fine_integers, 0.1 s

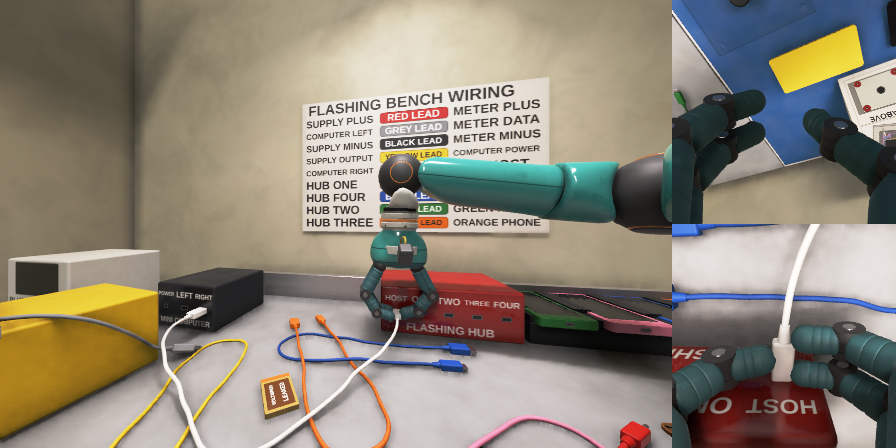R 473 -283 34, 2 2 -100, 51 86 3, 8, tips 0 -14 129, 12 12 130, -12 11 130. L 335 436 235, 19 9 -98, -44 90 0, 24, tips 0 21 146, 12 -20 147, -12 -20 147. Base. Head -25 0. Camera 180 -37 190, 91 -42 0, -42 -91 0
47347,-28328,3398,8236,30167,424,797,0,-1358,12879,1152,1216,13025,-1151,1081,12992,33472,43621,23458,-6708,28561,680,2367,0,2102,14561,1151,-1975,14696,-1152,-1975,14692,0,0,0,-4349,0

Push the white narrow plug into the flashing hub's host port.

47698,-28532,3393,8278,30123,425,0,0,-717,12544,1151,517,12647,-1152,526,12708,33569,43560,23457,-6708,28568,691,2360,0,2131,14570,1151,-1917,14650,-1151,-1964,14697,1,-11,-3,-4352,0
